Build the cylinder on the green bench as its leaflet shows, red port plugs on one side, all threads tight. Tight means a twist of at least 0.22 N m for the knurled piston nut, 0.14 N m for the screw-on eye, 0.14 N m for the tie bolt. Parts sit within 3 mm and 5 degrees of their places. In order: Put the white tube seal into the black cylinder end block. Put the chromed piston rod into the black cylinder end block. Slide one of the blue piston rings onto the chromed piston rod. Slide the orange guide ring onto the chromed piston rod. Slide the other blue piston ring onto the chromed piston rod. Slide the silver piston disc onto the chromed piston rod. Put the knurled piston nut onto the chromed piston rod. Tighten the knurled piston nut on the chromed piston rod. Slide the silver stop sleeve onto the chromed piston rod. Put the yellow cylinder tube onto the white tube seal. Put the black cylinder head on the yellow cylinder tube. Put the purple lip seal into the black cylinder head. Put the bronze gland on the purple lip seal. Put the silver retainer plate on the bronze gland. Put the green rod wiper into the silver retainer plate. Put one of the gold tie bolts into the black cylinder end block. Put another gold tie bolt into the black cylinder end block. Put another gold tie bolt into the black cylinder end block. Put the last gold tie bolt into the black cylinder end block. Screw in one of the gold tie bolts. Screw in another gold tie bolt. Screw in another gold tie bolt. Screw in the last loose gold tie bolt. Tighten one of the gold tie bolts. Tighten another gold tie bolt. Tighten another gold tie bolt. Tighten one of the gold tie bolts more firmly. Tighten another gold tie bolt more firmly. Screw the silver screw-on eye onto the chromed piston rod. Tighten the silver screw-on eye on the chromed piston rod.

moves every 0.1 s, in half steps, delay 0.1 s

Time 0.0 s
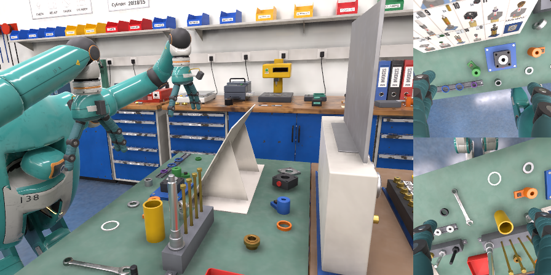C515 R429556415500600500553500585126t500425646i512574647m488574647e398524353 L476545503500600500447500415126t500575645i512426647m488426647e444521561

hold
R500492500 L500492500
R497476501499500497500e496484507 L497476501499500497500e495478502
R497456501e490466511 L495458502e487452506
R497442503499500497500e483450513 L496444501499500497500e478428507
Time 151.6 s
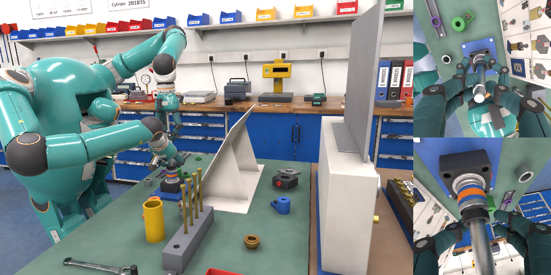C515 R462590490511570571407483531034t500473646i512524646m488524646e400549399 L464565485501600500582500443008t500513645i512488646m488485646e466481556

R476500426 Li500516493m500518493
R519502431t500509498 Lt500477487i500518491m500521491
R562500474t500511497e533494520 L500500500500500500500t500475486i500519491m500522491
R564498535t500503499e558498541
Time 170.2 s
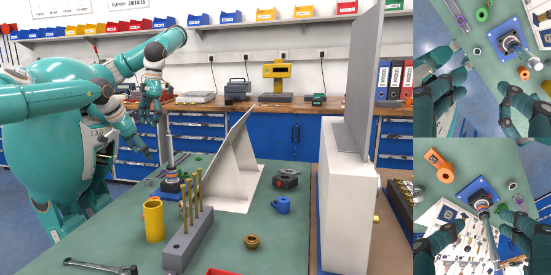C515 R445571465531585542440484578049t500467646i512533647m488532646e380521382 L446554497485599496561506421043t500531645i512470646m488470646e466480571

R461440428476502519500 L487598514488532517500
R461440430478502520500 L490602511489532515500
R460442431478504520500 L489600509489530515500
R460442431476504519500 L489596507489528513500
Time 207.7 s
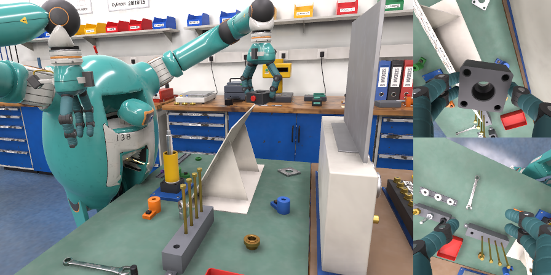C515 R427539401500600500490500599066t500458645i512540647m488541647e356493380 L535529474500600500573500432060t500541645i512465647m488463647e521478547

L408494448e486480455
L408492448e483478452
L410494448e480480447
L409502446e480486440
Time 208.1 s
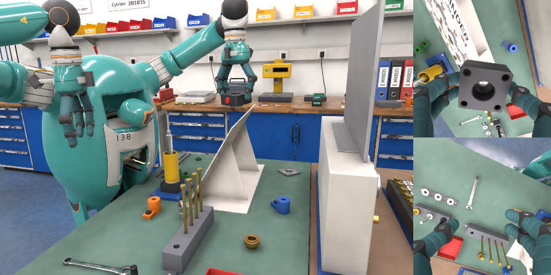C515 R427539401500600500490500599066t500458645i512540647m488541647e356493380 L515529462501600500573500432060t500541645i512465647m488463647e518474537

L412512447e478490440
L417528451e480498440
L426538456e481504443
L435546461e485510446
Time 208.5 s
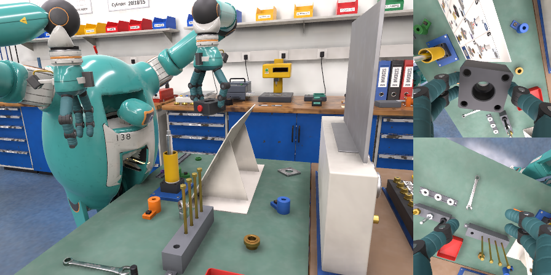C515 R427539401500600500490500599066t500458645i512540647m488541647e356493380 L496533451501600500573500432060t500541645i512465647m488463647e513472523

L451540471e489510458
L467526480e491508471
L484508490e494502487
L494496498e497498497
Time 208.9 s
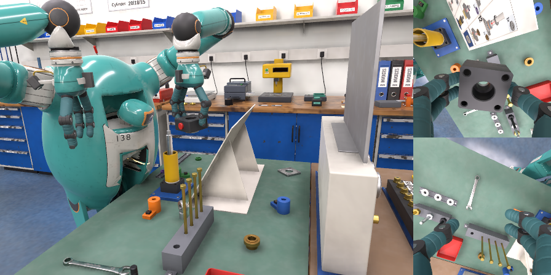C515 R427540401500600500490500599066t500458645i512540647m488541647e356494380 L485543444500600501573500432060t500541645i512465647m488463647e510475513

Le502500501
hold
B499500501
B492499510
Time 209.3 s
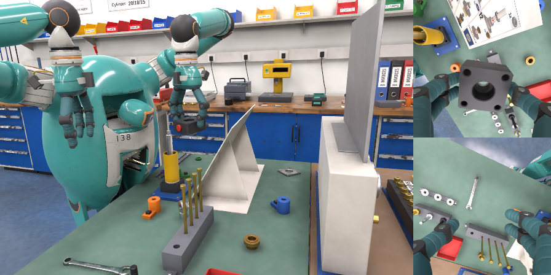C515 R427540401500600500490500599066t500458645i512540647m488541647e356494380 L484543443500600500573500432060t500541645i512465647m488463647e510475513

B480496525
B466492541
B455490554
B449488562
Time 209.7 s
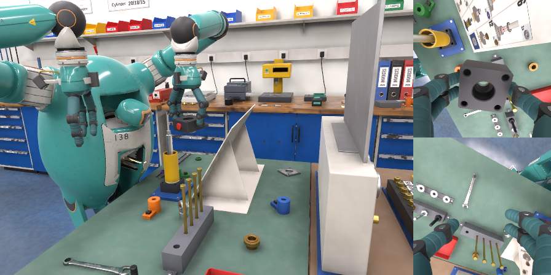C515 R428540406499600500483499598066t500458645i512540647m488541647e358494380 L482543452500600500578501437060t500541645i512465647m488463647e502475524

B448488564
B452489560
B460491551
B471493537
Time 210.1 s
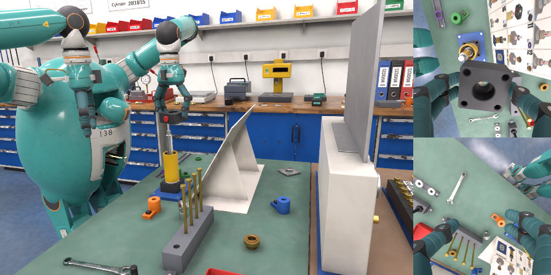C515 R424539421500600500464500593066t500458645i512540647m488541647e361494382 L468543477500600500588500453060t500541645i512465647m488463647e476475551

B485496520
hold
hold
hold
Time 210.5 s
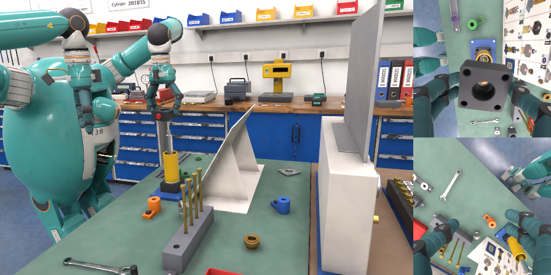C515 R421539426500600500457500590066t500458645i512540647m488541647e363494383 L461542486501600500592500460060t500541645i512465647m488463647e464475560

hold
hold
hold
hold
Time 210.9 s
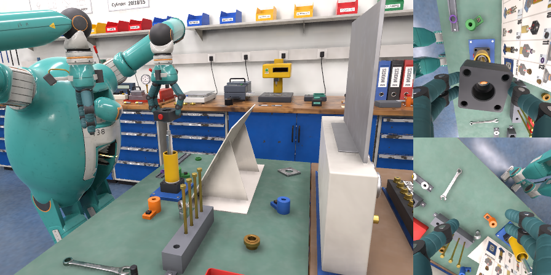C515 R423539426500600500458500591066t500458645i512540647m488541647e363494383 L463543485500600500591500459060t500541645i512465647m488463647e465475559

hold
hold
hold
L500496500500518500500
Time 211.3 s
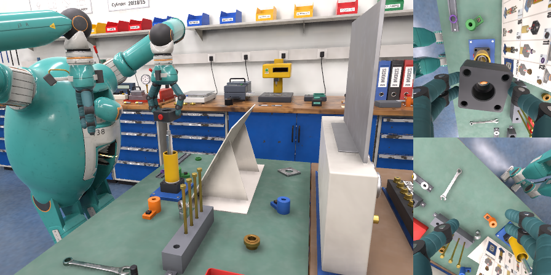C515 R423540426500600500458500591066t500458645i512540647m488541647e363494383 L463543485500600500591500459060t500541645i512465647m488463647e465475559

L500498500500538500500
L499500502500552500500
L501498503500560500500
L502498501500564500500
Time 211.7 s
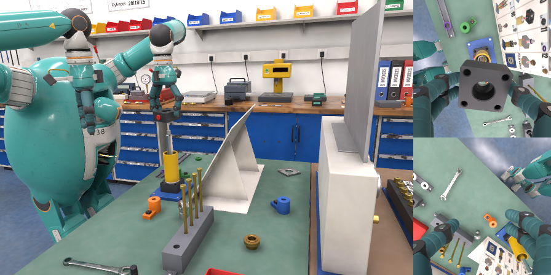C515 R423540426500600500458500591066t500458645i512540647m488541647e363494383 L463543485500600500578500438060t500541645i512465647m488463647e466477560

L500498500500566500500
L500500500500566500500
L500500500498566499500
L499500502498566499500
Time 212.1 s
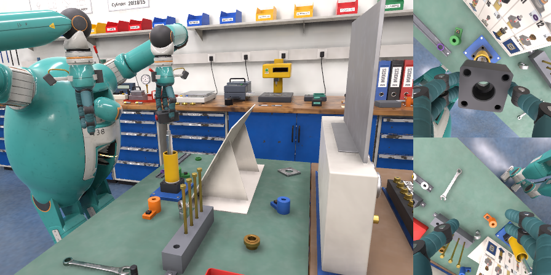C515 R423540426500600500458500591066t500458645i512540647m488541647e363494383 L463544485500600500539500408060t500541645i512465647m488463647e468481560

L499500502500566500500e504510501
L500500500500564500500
L498500499500558500500
L497504501500542500500
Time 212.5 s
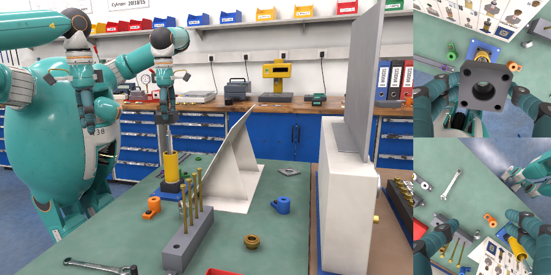C515 R423539426500600500458500591066t500458645i512540647m488541647e363493383 L463545486500600500490500401060t500541645i512465647m488463647e469484560

L499504502500526500500
L500500500
hold
L500496500500500500500
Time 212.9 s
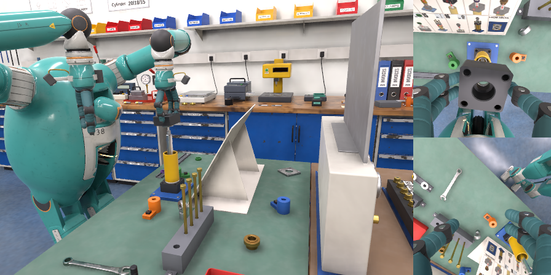C515 R423540426500600500458500591066t500458645i512540647m488541647e363494383 L463547486500600500468500405060t500541645i512465647m488463647e470487560

Li500527493m500527492
hold
L499496502499496502500
L499498502501492503500
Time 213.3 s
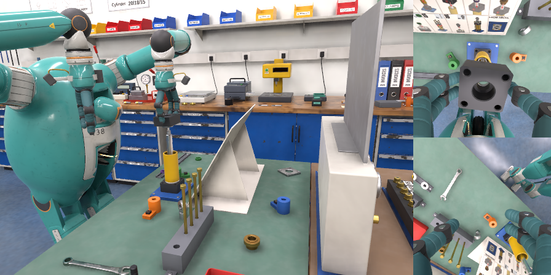C515 R423540426500600500458500591066t500458645i512540647m488541647e363493383 L463548486500600500468500405060t500541645i512465647m488463646e470487560

L501502503503490503500
L502502501501492503500
L502504501501494503500
L502504501
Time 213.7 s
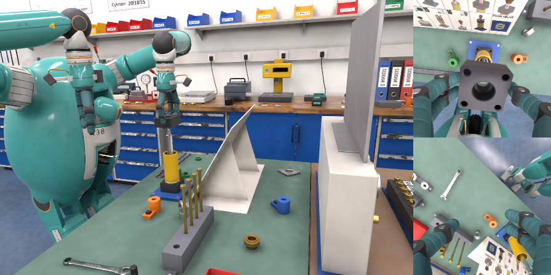C515 R423540426500600500458500591066t500458645i512540647m488541647e363494383 L464549486498600501474501404060t500541645i512465647m488463646e471488560

L500504500
L500504500
L499506502
L497506501
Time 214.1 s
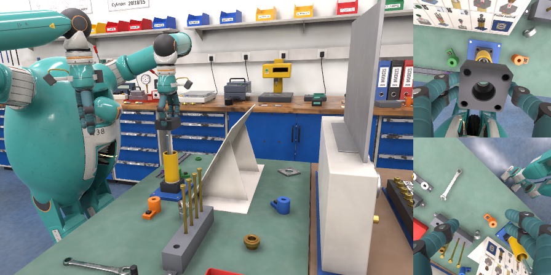C515 R423540426500600500458500591066t500458645i512540647m488541647e363493383 L464551486498600502475501403060t500541645i512465647m488463646e471489560

L497506501
L498504499
L500504500
L500502500
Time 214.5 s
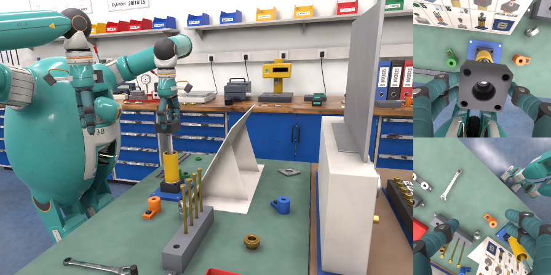C515 R423540426500600500458500591066t500458645i512540647m488541647e363494383 L464554486498600502475501403060t500541645i512465647m488463646e471490560

L500502500
L500502500
L500504500
L500506500
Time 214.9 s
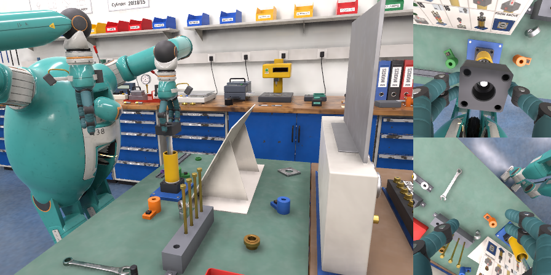C515 R423540426500600500458500591066t500458645i512540647m488541647e363493383 L464555486498600501475501403060t500541645i512465647m488463646e472491559

hold
hold
hold
L499516502
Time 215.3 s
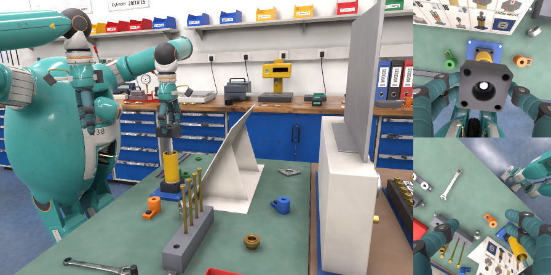C515 R423540426500600500458500591066t500458645i512540647m488541647e363494383 L464557486498600502475501403060t500541645i512465647m488463646e472492559

L500538500e505514498
L498546499e506518496
L497540501e505518498
L497528501e503514499
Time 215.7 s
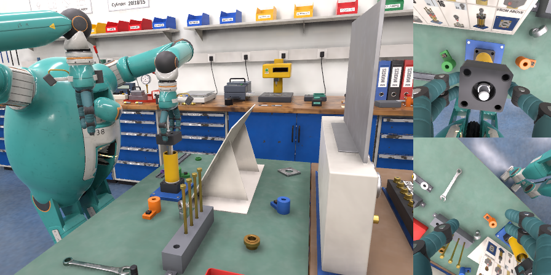C515 R423540426500600500457500591066t500458645i512540647m488541647e363494383 L464564486497600502475501403060t500541645i512465647m488463646e473495559

L497518501e503510499
L498512499e501506498
L498512499e501506498
L498508499
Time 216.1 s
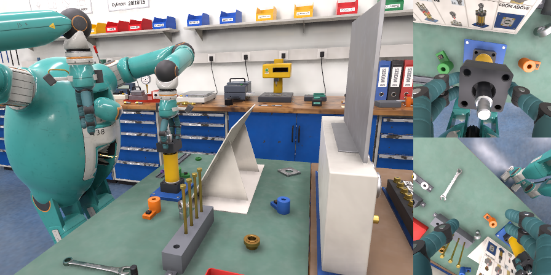C515 R423540426500600500458500591066t500458645i512540647m488541647e363494383 L463570486498600502475501403060t500541645i512465647m488463646e474498558

L498508499
L498502499
hold
hold
